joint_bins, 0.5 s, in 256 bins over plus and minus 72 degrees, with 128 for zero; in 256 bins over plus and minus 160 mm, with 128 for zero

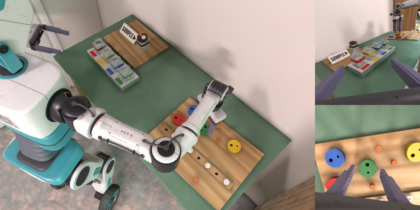R joints 87 95 -89 86 -89 88 -152, 336 -616 55, 0 0 -100, -59 -80 0, 69. L joints 39 81 -62 106 -11 44 -106, 444 202 118, 33 -92 -21, -94 -33 0, 128. Torso joints 350. Base. Camera -199 -640 996, 48 23 -84, 43 -90 0

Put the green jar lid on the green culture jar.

126 128 126 127 128 125 128 138 128 128 128 128 128 128 128 255 128 128 128 128
